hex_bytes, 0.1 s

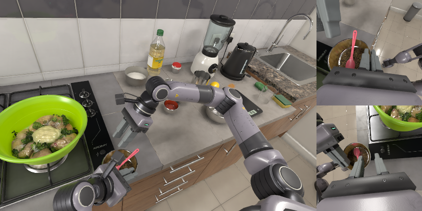R -43 488 339, -46 82 -34, -54 6 84, 33. L 5 537 246, 52 63 58, 69 9 -72, 8. Camera 624, 12 68 72, 99 -17 0

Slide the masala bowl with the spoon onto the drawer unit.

800800800800800800A59800800800800800800FFF
